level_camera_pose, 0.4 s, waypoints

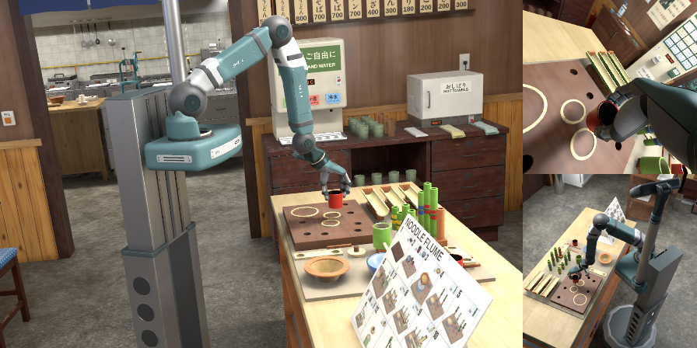R 202 601 1811, 0 100 0, 92 0 39, 44, tips 15 17 124, 24 76 125, 6 76 125. Base. Camera 736, -2 27 96, 100 8 0
R550650703500600500592500539044t500500500i500500500m500500500 B500500500

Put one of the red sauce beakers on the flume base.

R548658714500600499588500547030t501520496i499490498m500490497 B500500501
